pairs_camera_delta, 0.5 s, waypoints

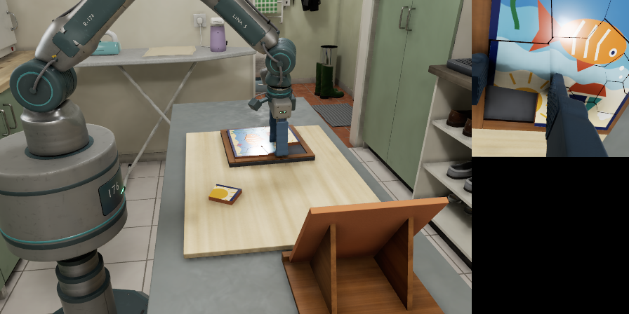R 114 -52 1123, 1 80 60, -12 -60 79, 68. Base. Camera 1355, -2 -90 -44

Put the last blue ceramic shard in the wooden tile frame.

position x=+0 y=+1 z=+0 rotation rx=+0.0 ry=+0.0 rz=+0.0 grip=+15 | base forward=+0 left=+0 turn_left=+0.0
